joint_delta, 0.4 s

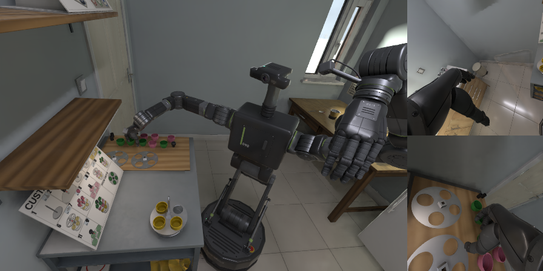R joints 117 96 -116 103 50 -95 92, 323 -638 94, -6 0 -100, 4 -100 0, 40, tips 15 9 124, 15 84 126, 6 43 74, -10 40 66, -22 39 59. L joints 144 43 -83 81 98 -107 40, 419 243 529, 0 0 -100, -100 0 0, 96, tips 15 12 123, 21 -106 124, 4 -106 125, -13 -107 122, -28 -104 102. Torso joints 274. Base. Camera 863 160 783, -72 -42 -56, -55 83 9

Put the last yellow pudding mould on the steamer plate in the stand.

R563630516434443566340501t500500500i500499500m500500500l500500500 L496504499507499503502500 T503 B500500500
